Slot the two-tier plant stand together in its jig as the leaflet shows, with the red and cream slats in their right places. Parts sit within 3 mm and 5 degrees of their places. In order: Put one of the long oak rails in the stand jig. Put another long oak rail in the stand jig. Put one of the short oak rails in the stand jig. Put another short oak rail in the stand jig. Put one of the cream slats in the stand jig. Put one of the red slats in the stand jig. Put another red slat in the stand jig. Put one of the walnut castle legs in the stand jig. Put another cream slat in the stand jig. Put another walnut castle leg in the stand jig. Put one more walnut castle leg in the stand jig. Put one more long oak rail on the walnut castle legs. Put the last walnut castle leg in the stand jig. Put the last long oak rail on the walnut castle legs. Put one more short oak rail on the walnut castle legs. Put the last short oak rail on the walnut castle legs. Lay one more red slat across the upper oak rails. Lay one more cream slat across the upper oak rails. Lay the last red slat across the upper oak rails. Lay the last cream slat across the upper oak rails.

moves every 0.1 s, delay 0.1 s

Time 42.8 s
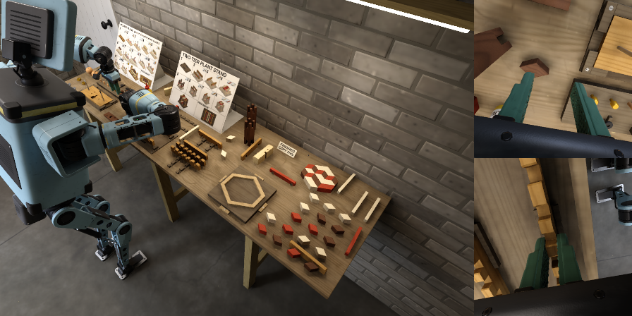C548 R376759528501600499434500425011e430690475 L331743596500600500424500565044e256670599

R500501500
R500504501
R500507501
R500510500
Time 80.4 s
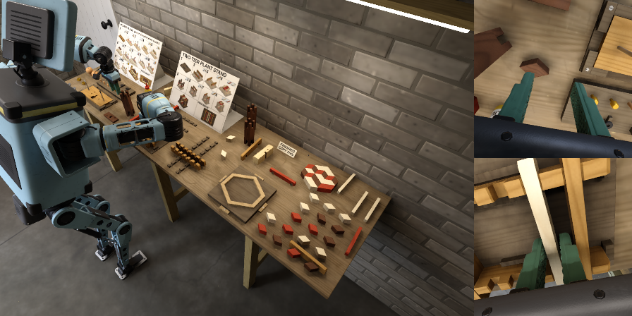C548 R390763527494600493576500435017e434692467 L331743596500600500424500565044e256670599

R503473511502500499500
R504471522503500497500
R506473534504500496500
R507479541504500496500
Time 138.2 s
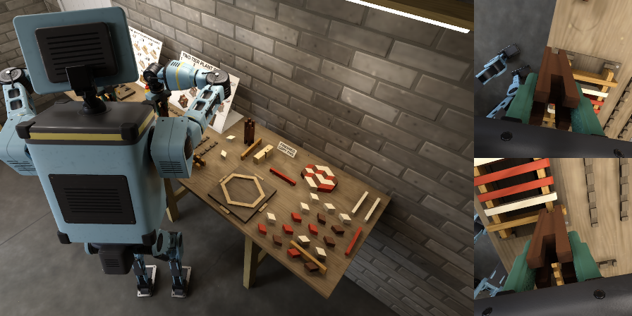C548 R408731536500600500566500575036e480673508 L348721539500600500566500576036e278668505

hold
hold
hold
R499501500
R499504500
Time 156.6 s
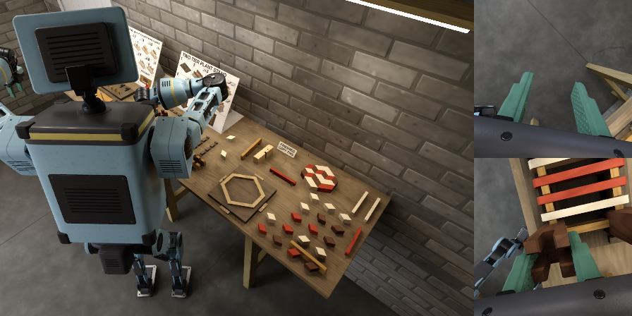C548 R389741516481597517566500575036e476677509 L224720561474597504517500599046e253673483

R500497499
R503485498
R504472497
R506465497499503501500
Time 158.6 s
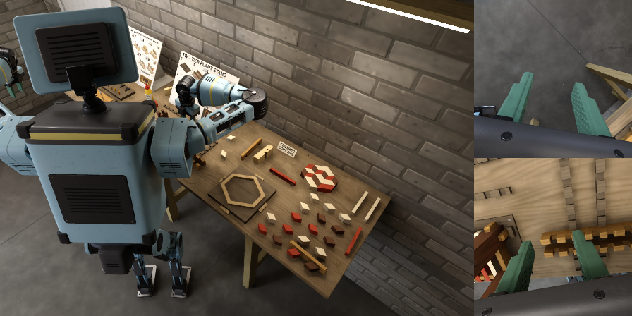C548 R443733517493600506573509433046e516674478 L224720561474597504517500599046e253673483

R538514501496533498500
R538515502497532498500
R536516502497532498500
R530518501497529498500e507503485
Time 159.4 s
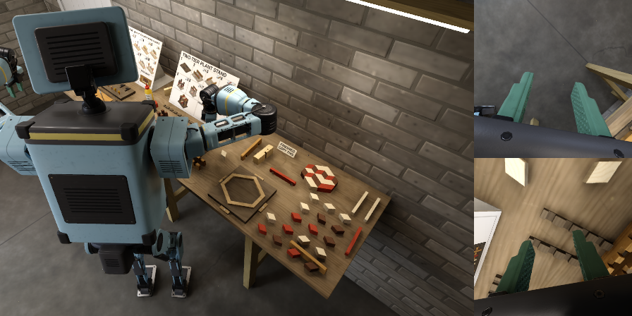C548 R469746517499600500499500400046e524680464 L224720561474597504517500599046e253672483

R499499500500500500500
hold
B500502498
B502505494
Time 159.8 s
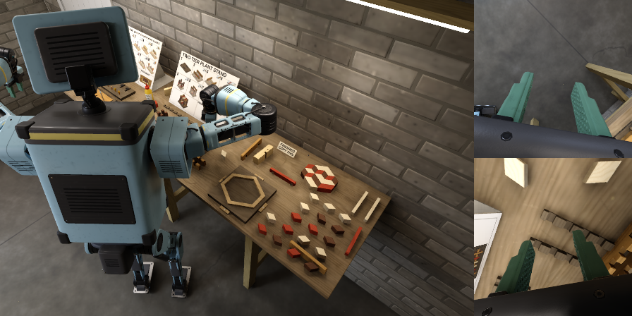C548 R469746517500600500498500400046e524680464 L224720561474597504517500599046e253672483

B504509489
B505513485
B506516481
B507520476
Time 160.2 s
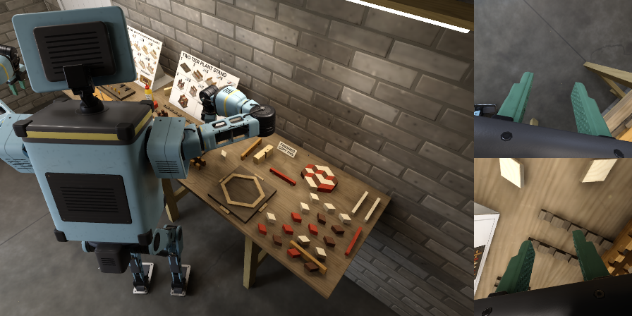C548 R469746516500600500495500400046e521680461 L225720567474596505520500598046e252672488

R500500500 B509523472
B510526469
B511529467
B512531463
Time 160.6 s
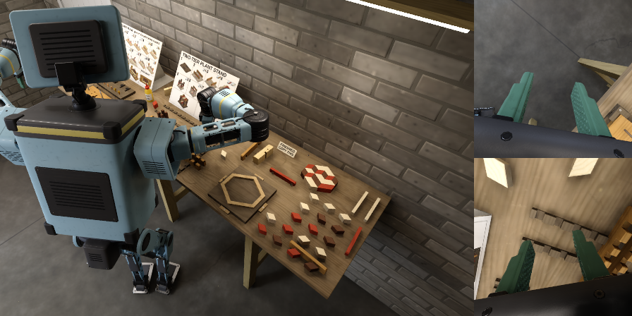C548 R466746513500600500487500401046e515680454 L227720583475596507528500596046e248672503

B513533460
B514535458
B515536457
B515537456
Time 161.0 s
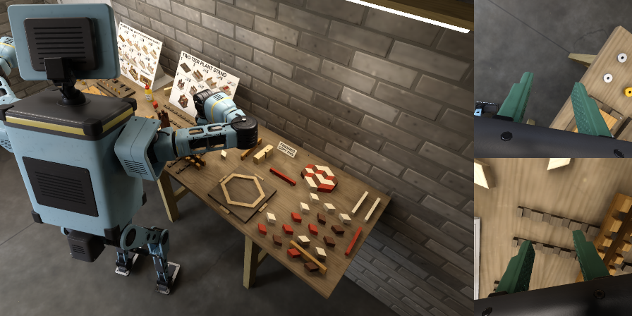C548 R463746509500600500476500403046e503680444 L233720606476596510539500592046e244672524

B515538455
B516539454
B516539454
B515538454
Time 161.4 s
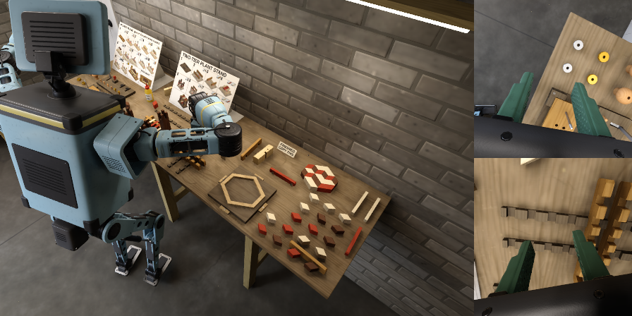C548 R457746505500600500463500407046e489680435 L243720632477597513551500586046e243672549

B515537455
B515536457
B514535459
B513533461
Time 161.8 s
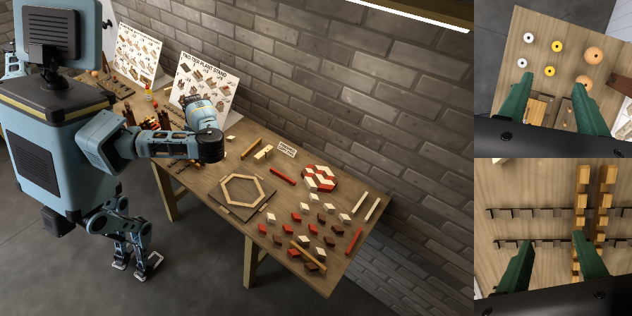C548 R452746502500600500451500413046e474680428 L257720657479597516562500578046e246672574

B512531463
B511528466
B510526469
B509523472
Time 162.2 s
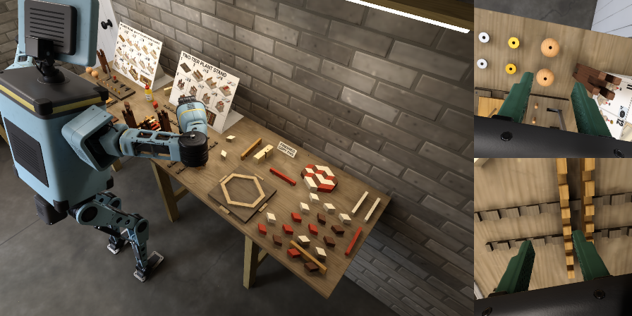C548 R447746500500600500441500419046e461680424 L270721676481597518570500571046e250672595

B507520476
B506516481
B505513485
B504509489
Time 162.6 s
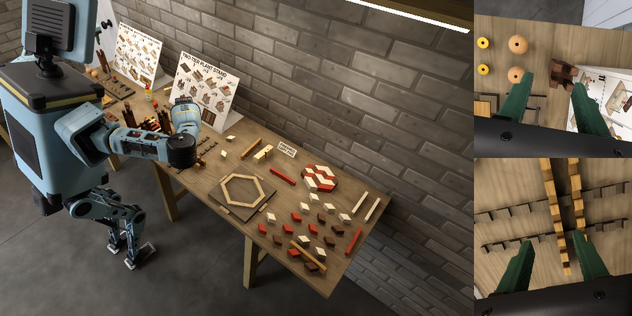C548 R444746498500600500435500424046e452680422 L280721687483597519575500566046e255672608

B502505494
hold
hold
hold
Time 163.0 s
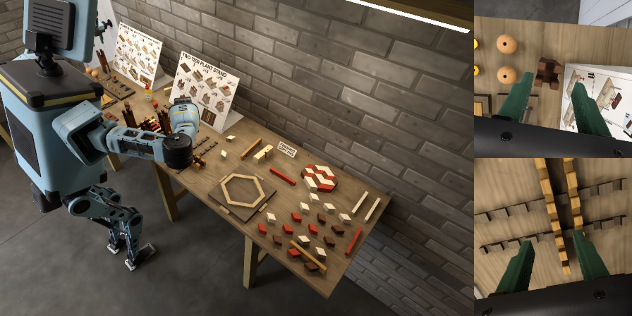C548 R443746498500600500434500425046e449680422 L284721690483597520577500564046e256672611

hold
hold
R499509500500500500475
R497519500
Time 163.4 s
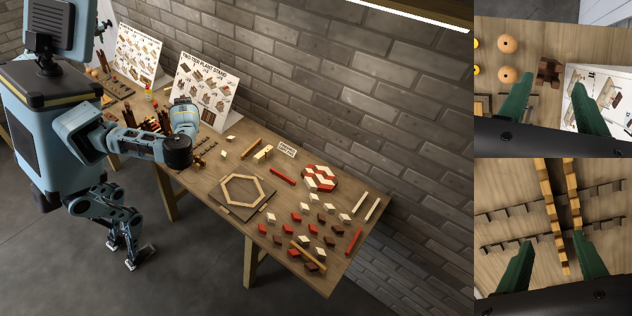C548 R443746498500600500434500425046e449680422 L284720690483597520577500564046e256672611

R497524500
R498525501
R499524501
R499522500
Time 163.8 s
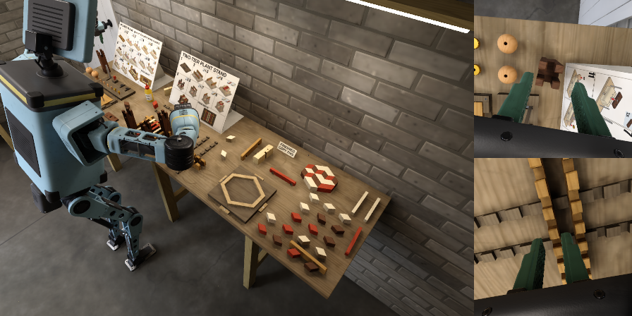C548 R442755498500600500434500425021e450683423 L284720690483597520577500564046e256672611

R500517500
R500512499
R500506500
hold
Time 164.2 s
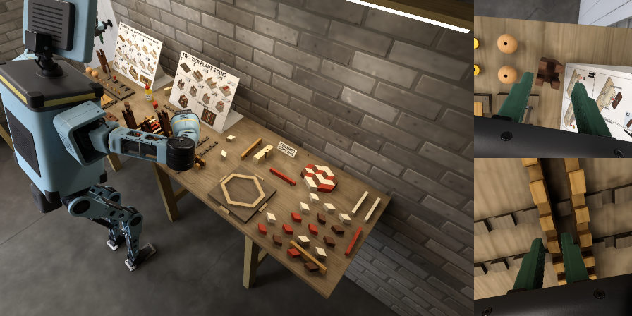C548 R442763498500600500434500425021e450685425 L284720690483597520577500564046e256672611

hold
hold
R500500500500499500479
hold
hold
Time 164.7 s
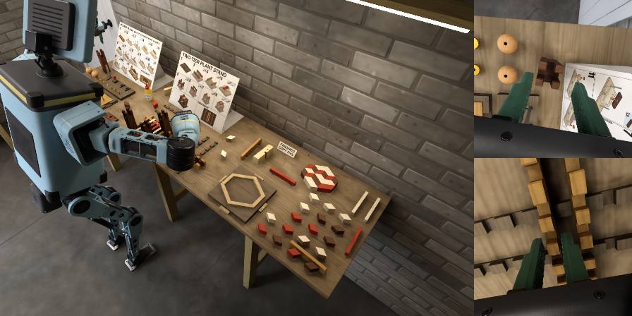C548 R442763498500600500434500425017e450685425 L284720690483597520577500564046e256672611

hold
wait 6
R500488501
R500475503
R500463510e501487506
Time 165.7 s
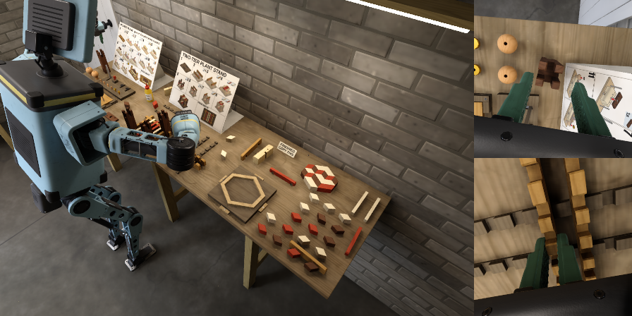C548 R442762498500600500434500424011e450685424 L284720690483597520577500564046e256673611

R500460520e504484516
R501465535
R501474545499500500500
R500475546
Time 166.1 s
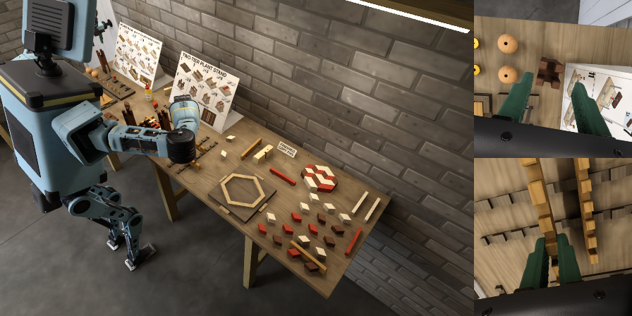C548 R442746507500600500434500425011e452679431 L283720690483597520577500564046e256672611

R497475540
R494479530
R493485521
R496491511
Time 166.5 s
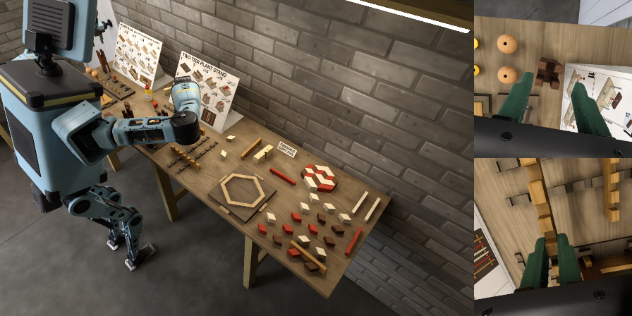C548 R441736524500600499434499425011e453675448 L284720690483597520577500564046e256672611

hold
hold
hold
hold
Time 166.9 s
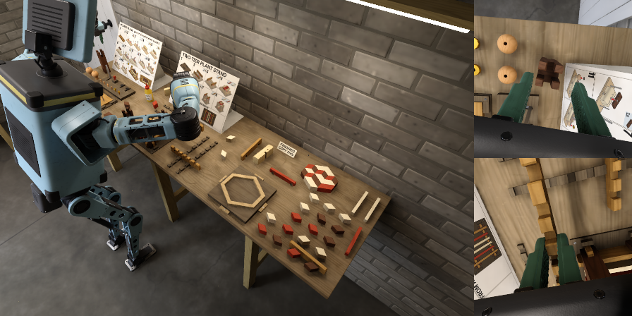C548 R440734527500600500434500425011e453675451 L284720690483597520577500564046e256672611

L499511500500500500506
L498523500
L498531500
L500532501
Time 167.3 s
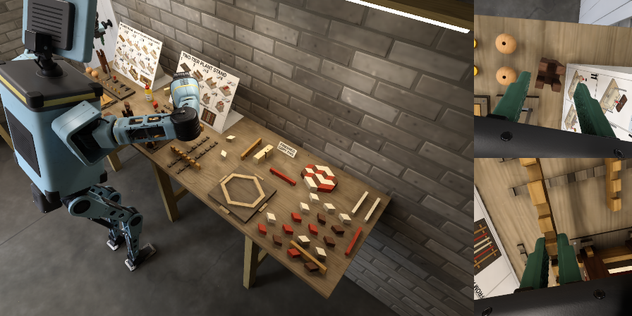C548 R440734526500600500434500424011e453675451 L283725690483596520577500564052e255674611

L500530502
R500500500 L499526501
L499521500
L499517500
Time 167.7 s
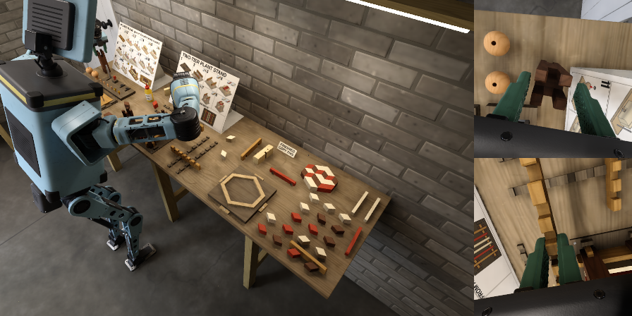C548 R440734527500600500434500424011e453675451 L283738690483596520577500564052e256679612

L499510500
hold
hold
hold
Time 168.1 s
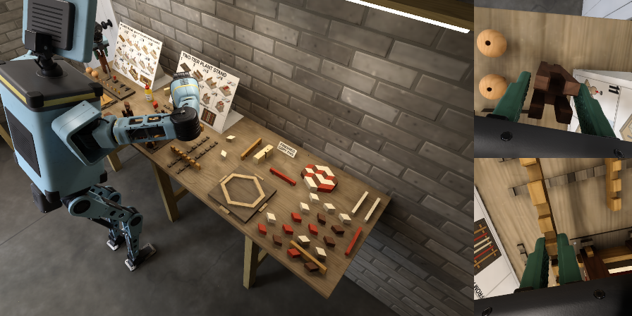C548 R440734527500600500434500424011e453675451 L283743690483596520577500564052e256681612

L500499500500500500460
L500500500500500500460
L500500500500500500460
L500500500500500500490
L500500500500500500490
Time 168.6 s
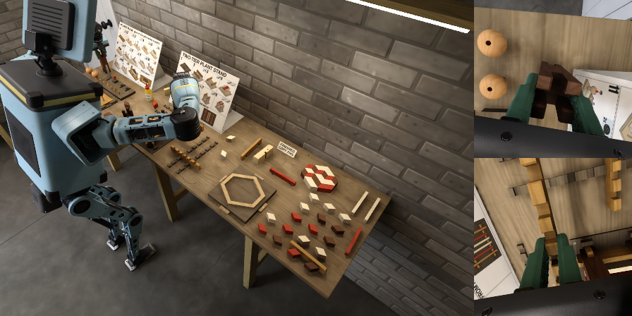C548 R440734526500600500434500424011e453675451 L283742690483596520577500564036e256681612

L500500500500500499490
hold
hold
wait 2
L500487500
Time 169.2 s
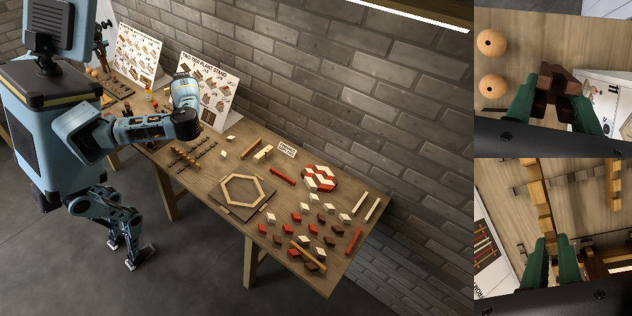C548 R440734527500600500434500424011e453675451 L283742690484597520577500564036e255681612

L500473499
L502459497
L505453493
L512451488
